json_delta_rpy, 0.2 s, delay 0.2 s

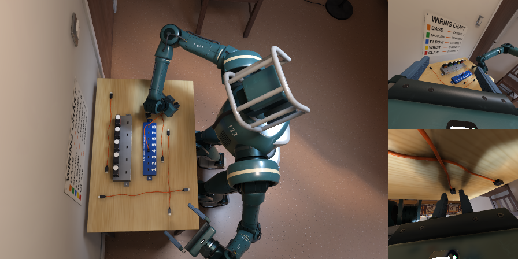R 287 -221 24, -51 -41 -75, 63 -77 -1, 28. L 309 349 305, 71 -70 -12, -69 -72 10, 110. Base. Camera 422 465 1505, -14 -35 -93, -99 5 13

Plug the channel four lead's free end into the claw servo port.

{"right": {"position": {"x": -2.3, "y": -0.8, "z": -6.2}, "rotation": {"roll": -0.1, "pitch": 0.4, "yaw": -0.2}}}
